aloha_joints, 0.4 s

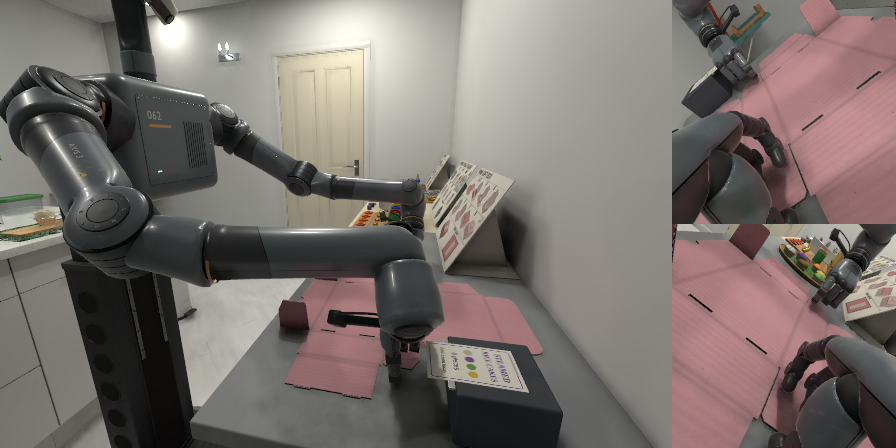R joints 44 31 -32 58 90 -75 -78, 627 -166 4, 0 11 -99, 2 99 11, 23, tips 18 19 107, 26 73 109, 6 44 75, -13 40 67. L joints 45 25 -22 51 81 -82 -83, 633 174 5, 0 -11 -99, 1 99 -11, 23, tips 17 -19 107, 26 -74 109, 6 -44 75, -13 -40 67. Torso joints 739. Base. Camera 638 -622 362, -23 94 -25, 97 23 -2
[0.780, 0.445, -0.384, 0.897, 1.407, -1.429, -1.444, 0.24, 0.017, -0.019, 0.107, 0.026, -0.074, 0.109, 0.006, -0.044, 0.075, -0.013, -0.040, 0.067, 0.764, 0.549, -0.565, 1.012, 1.566, -1.310, -1.357, 0.24, 0.018, 0.019, 0.107, 0.026, 0.073, 0.109, 0.006, 0.044, 0.075, -0.013, 0.040, 0.067, 0.739, 0.000, 0.000, 0.000]

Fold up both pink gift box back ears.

[0.787, 0.424, -0.393, 0.879, 1.397, -1.411, -1.445, 0.25, 0.017, -0.018, 0.108, 0.026, -0.074, 0.109, 0.006, -0.044, 0.075, -0.013, -0.040, 0.067, 0.772, 0.525, -0.574, 0.992, 1.555, -1.296, -1.357, 0.25, 0.018, 0.019, 0.107, 0.026, 0.073, 0.108, 0.006, 0.044, 0.075, -0.013, 0.040, 0.067, 0.738, 0.000, 0.000, 0.000]
